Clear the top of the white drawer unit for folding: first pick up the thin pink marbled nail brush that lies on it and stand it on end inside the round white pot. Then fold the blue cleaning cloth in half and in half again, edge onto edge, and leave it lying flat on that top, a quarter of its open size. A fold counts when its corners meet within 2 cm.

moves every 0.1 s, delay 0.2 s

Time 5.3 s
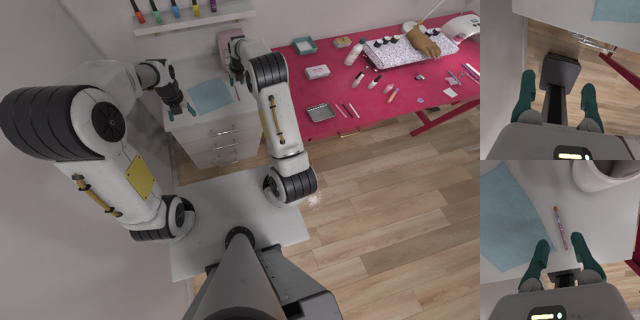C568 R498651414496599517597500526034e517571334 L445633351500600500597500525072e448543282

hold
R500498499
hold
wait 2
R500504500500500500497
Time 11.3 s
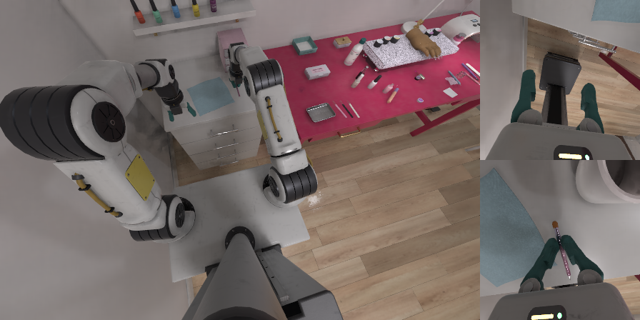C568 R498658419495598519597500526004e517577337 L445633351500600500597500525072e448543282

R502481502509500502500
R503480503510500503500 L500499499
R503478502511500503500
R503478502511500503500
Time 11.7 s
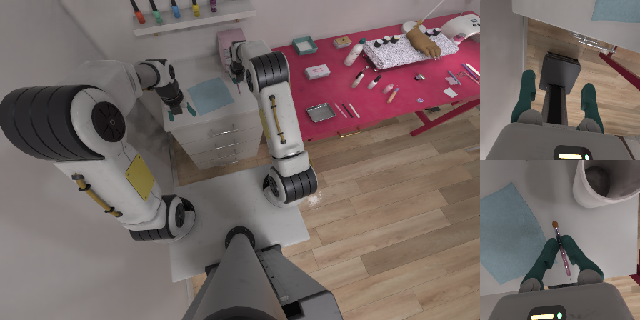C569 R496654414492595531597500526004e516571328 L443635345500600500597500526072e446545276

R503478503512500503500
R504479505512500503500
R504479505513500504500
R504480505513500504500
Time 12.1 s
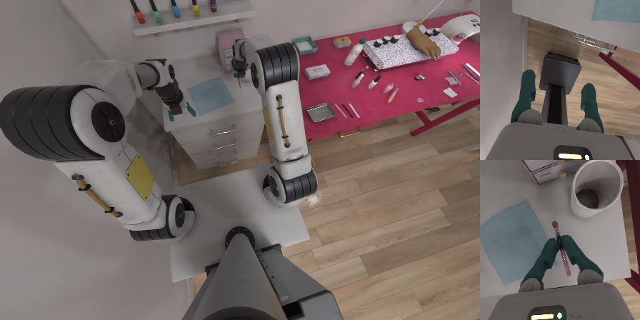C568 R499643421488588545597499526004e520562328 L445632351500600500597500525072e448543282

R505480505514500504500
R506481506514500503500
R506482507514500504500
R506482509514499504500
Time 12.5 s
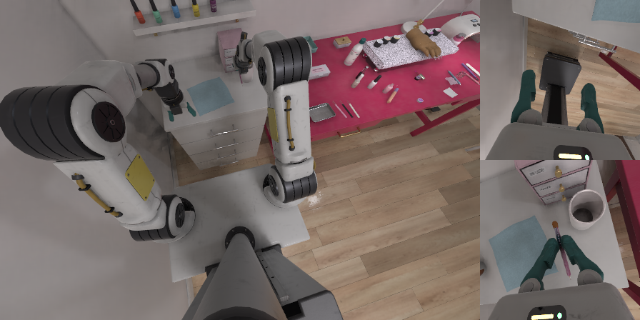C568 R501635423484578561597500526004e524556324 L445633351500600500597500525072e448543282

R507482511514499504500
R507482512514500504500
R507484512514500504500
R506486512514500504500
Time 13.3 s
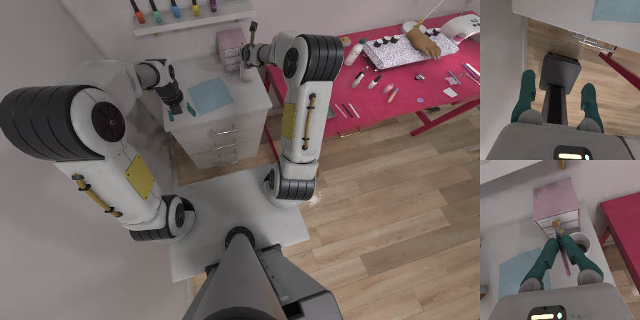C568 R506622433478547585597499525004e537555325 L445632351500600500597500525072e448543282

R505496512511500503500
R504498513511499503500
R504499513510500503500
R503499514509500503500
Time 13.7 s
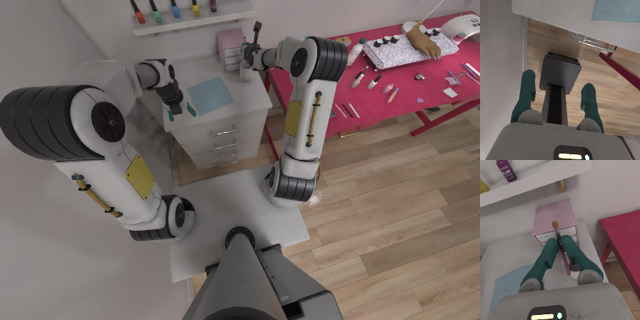C568 R509620438476531592597499525004e542560329 L445632351500600500597500525072e448543282

R502500513508500502500
R501501511507500502500
hold
R500499501
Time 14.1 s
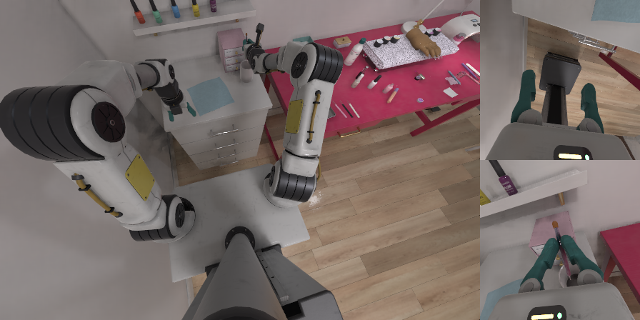C568 R510620444475518595597499525004e544566333 L445632351500600500597500525072e448543282

hold
hold
hold
R500503499
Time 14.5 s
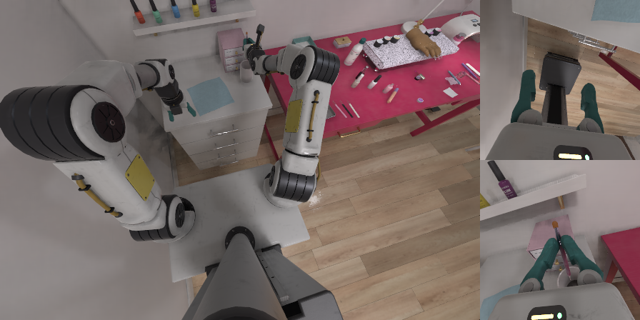C568 R510620446475514596597500525004e544568335 L445632351500600500597500525072e448543282

R500507498501500500500
R500511499e504509505
R500512499
R501514499
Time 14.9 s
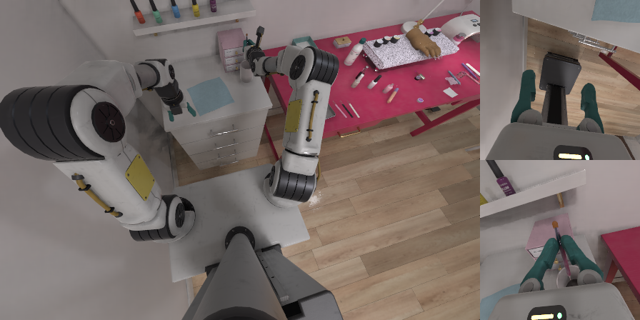C568 R510622446475514596597499525004e544569335 L445632351500600500597500525072e448543282

R501516498
R500516499
R500517499
R500517499
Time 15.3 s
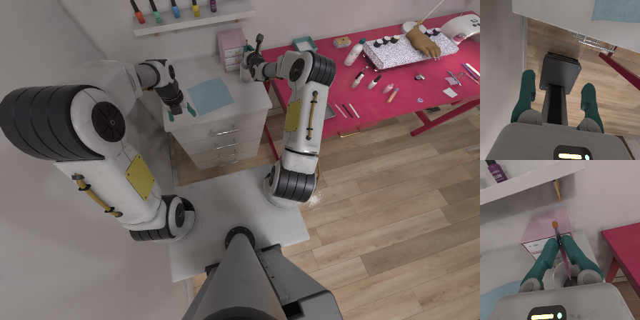C569 R511631443474514596597500526004e547575335 L447635348500600500596500526072e450545278

R500516499
R500515498
R500513498
R500512498
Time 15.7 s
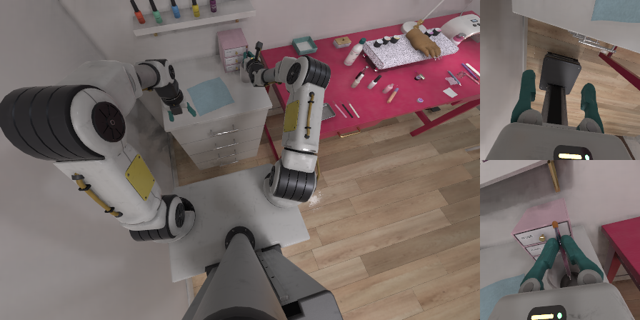C569 R512638443474514596597500526004e547580337 L447635348500600500596500526072e450545278

R500509498
R500505498
R500501499
hold
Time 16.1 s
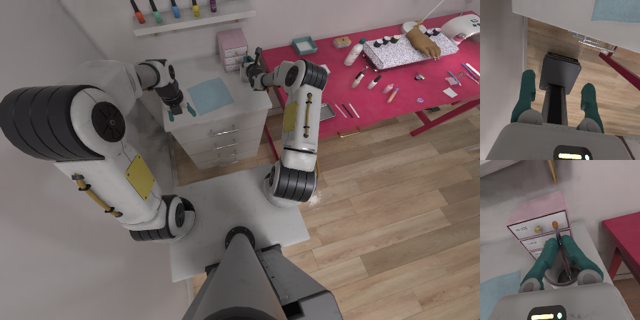C569 R512643443474514596597500526004e547583339 L447635348500600500596500526072e450545278

hold
hold
R500498499500500500514
R500498499500500500506
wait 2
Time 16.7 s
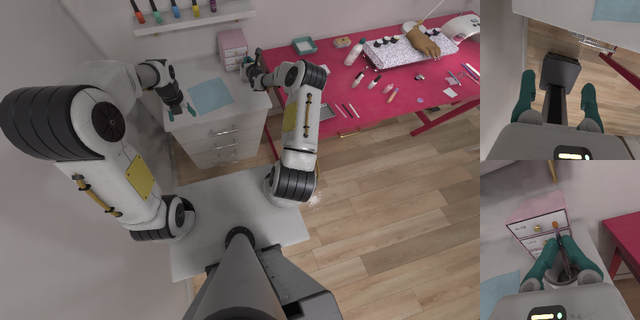C569 R512644443474514596597500526004e547584339 L447635348500600500596500526072e450545278

R499499499500500500508
hold
hold
hold
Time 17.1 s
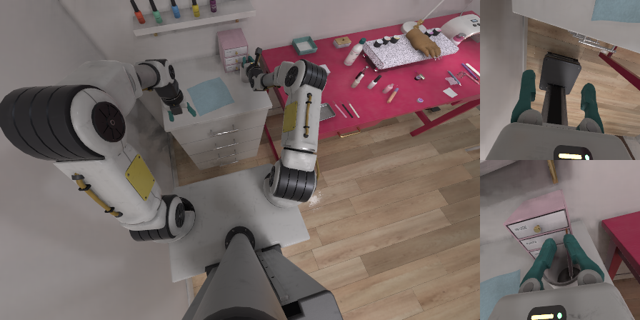C569 R512643443474514596597500526012e547584339 L447635348500600500596500526072e450545278

hold
hold
R501498496
R502496490
R504494484499500499500
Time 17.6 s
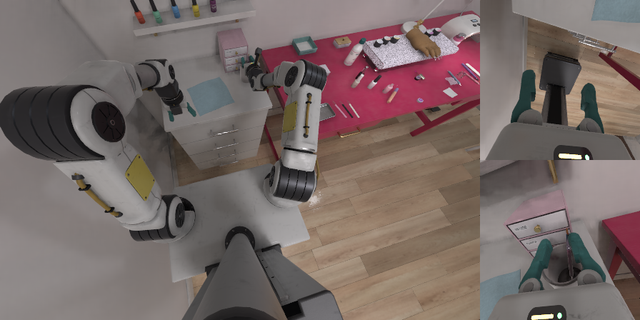C569 R512644443474514596597500526026e547584339 L447635348500600500596500526072e450545278

R504493481498500499500
R503492481497500499500
R502492482496499499500
R500492483494499499500
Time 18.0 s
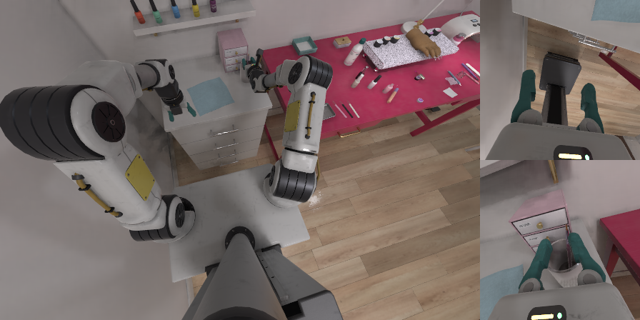C569 R513642438474516595597499526026e548578337 L447635348500600500596500526072e450545278

R497492484493498498500
R494492485492498497500
R492493487491498497500
R491493489491498498500
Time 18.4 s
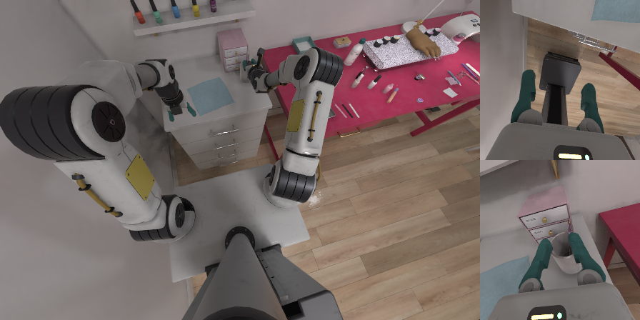C569 R513639431473523594596499528026e549571332 L447635348500600500596500526072e450545279

R492493491492497498500
R493495493494498498500
hold
hold
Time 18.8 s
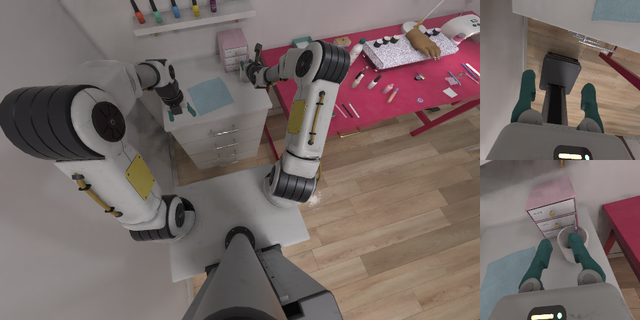C569 R510637427471535589595500531026e547564328 L447635348500600500596500526072e450545279

hold
hold
R496499498498499499500 L504501505502499501495
R492499497497497499504 L509502511504499501489
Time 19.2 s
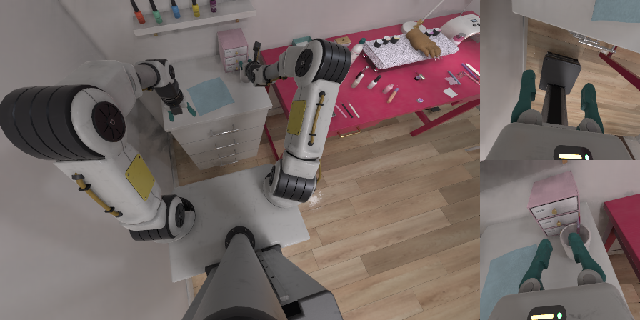C569 R509636426471537588595499531026e546563327 L447635348500600500596500526072e450545279

R489500496496497499500 L512503516506499501500
R488501496495497498500 L513504518507498502482
R486501496495496497500 L513505520507498502500
R484502496494496498500 L512505522507498502494
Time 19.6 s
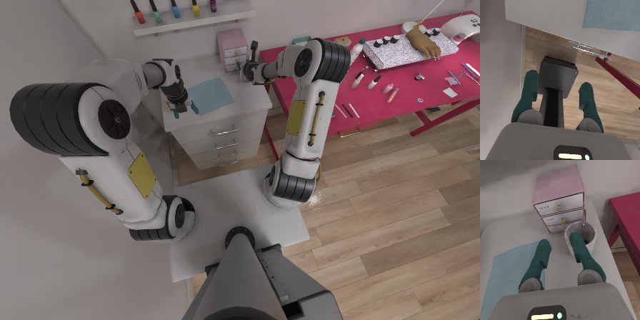C569 R506636425469542585594500534030e546563327 L450636353499600505596500528055e451545280

R484502497494496498500 L510505524508498502500
R483502497494496497500 L508505525509497503495
R483503497494496497500 L504506526509497503500
R482504498493496497500 L501508527509497503495
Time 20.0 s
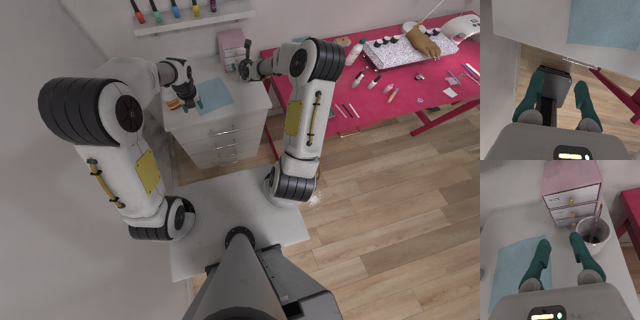C569 R500638424466550580592499540030e543563327 L455638362495599515595500531044e453548285

R483505499493496497500 L498509529509497503500
R482505499494497497500 L497509530509497503496
R483505499494497497500 L496508531509497503500
R483506500494497497500 L495509532509497503500
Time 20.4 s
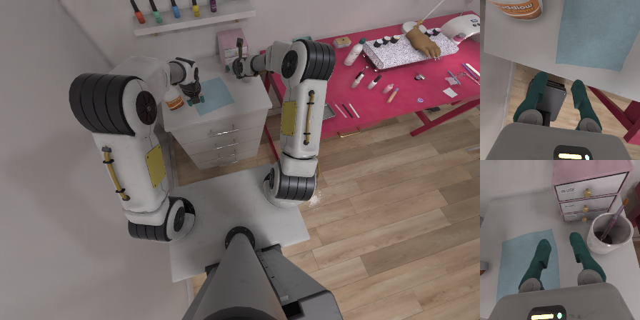C569 R493640424464559573589499545030e539564328 L455642374490596526594501535034e456552292

R483507501494497497500 L494510533509497503500
R483509502494498497500 L493511533509497503496
R483511503494498497500 L492511532508498503500
R483512504494498497500 L491512532507499503500
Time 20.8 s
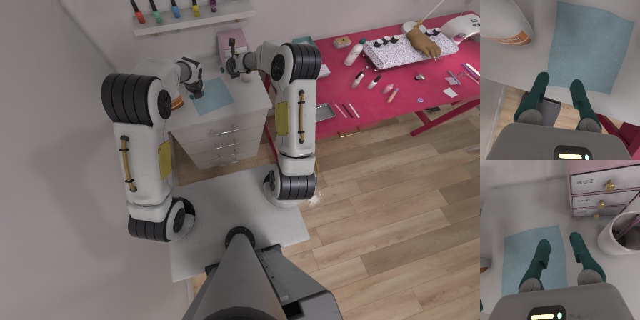C569 R486643425464566566588500548030e534566330 L453646388485592536592500539030e458559299

R484513505495498497500 L491512530506499503500
R484514505495498497500 L489512528505499502500
R486514505496498497500 L489512525505500502500
R487514505496498497500 L488512524505500502500
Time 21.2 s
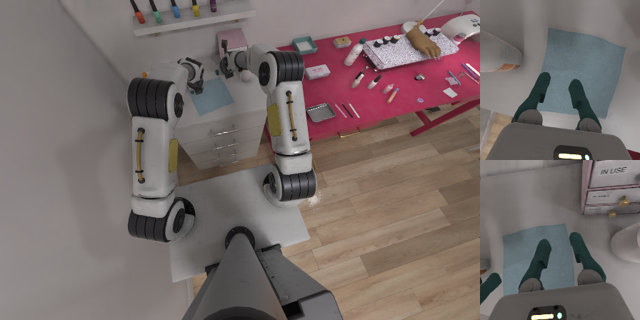C569 R479649427465573559586500551030e527572333 L450652400480588542591500541030e460568307

R488514506496499497500 L487511523504500502500
R488514506496499498500 L487511520503500501500
R489513506497499498500 L488511518503500501500
R490513506498499498500 L489509516
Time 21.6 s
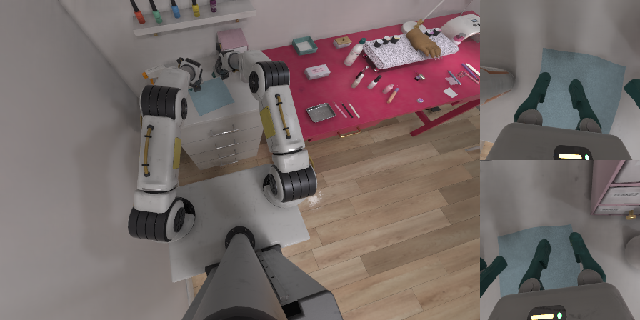C569 R474655430467578554585500553030e522581336 L445657410478586547591501541030e458579313

R491511505498500498500 L490507514502501501500
R492510504498500499500 L490506511
R495505502 L494504506502500500500
hold
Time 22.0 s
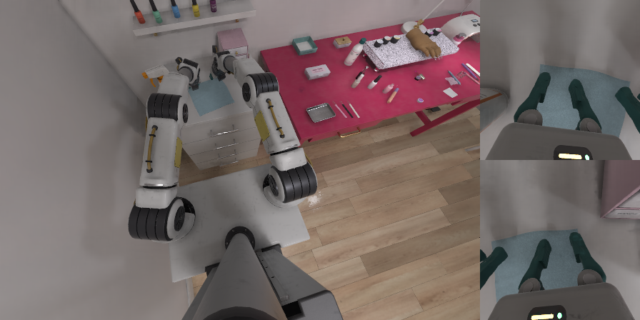C569 R469661433469581550584500554030e518591338 L441661417478584549591501541030e455589317

hold
hold
hold
hold
